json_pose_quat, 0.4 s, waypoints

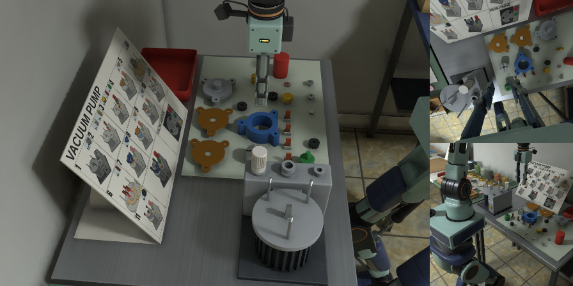R 458 -87 250, -1 0 -100, -18 -98 0, 40. Base. Camera 602 641 873, -4 -68 -73, -100 9 -2
{"arm": {"position": [0.458, -0.087, 0.250], "rotation": [0.001, 0.996, -0.090, -0.003], "gripper": 0.040}, "base": [0.000, 0.000, 0.000]}

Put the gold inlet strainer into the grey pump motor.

{"arm": {"position": [0.438, -0.239, 0.192], "gripper": 0.037}}
